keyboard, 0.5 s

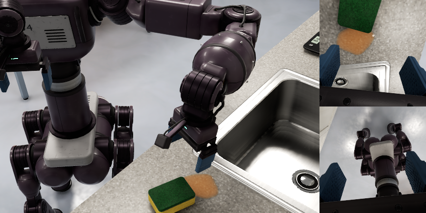R -331 523 736, 0 100 0, -100 0 -7, 94. L 60 615 593, -11 99 1, -57 -7 82, 94. Camera 1633, -1 63 77, 100 1 0

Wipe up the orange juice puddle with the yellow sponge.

L> d8 f7 s20 k1 e5 l4
